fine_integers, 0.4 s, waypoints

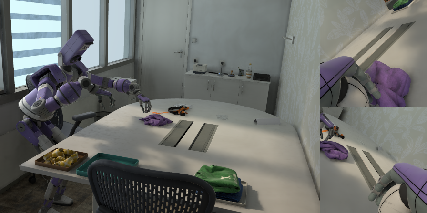R 507 -240 242, 19 15 -97, 75 62 24, 28, tips 15 25 124, 21 68 126, 4 68 125, -12 69 122. L 626 303 81, 19 -10 -98, -87 45 -22, 13, tips 15 -32 125, 21 -60 127, 4 -61 125, -13 -61 122. Base. Camera 1195 -2109 782, -18 95 -26, 98 20 6
50744,-23975,24167,12876,27265,3365,2826,1516,2504,12421,2107,6836,12567,390,6826,12511,-1243,6881,12187,62570,30277,8068,-15633,25792,-2835,1308,1497,-3210,12508,2133,-5983,12721,376,-6052,12531,-1284,-6120,12232,0,0,0

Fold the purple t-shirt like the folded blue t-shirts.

50759,-23978,24164,12876,27266,3365,2841,1527,2482,12423,2104,6841,12565,392,6784,12506,-1241,6886,12184,62383,31679,4232,-18168,24918,-1089,4057,1542,-1927,12484,2092,-7462,12551,377,-7390,12517,-1283,-7499,12171,8,9,-1
